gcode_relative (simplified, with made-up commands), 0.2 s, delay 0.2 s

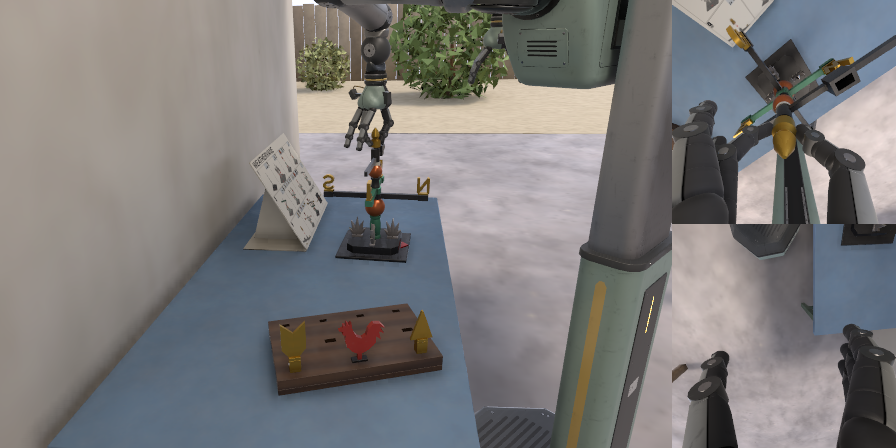R 460 -373 453, 0 0 -100, 76 65 0, 126, tips 0 -75 145, 23 74 147, 0 74 147, -23 74 147. L 533 76 320, 0 0 -100, -5 -100 0, 22, tips 0 21 145, 23 -81 144, 0 -18 146, -23 -77 145. Base. Camera -440 1050 609, 71 -60 -36, -65 -76 -2

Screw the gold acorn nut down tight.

T2 G91 G1 X0.5 Y0.9 Z-0.4 A0.1 B0.1 C-17.2 S6.9
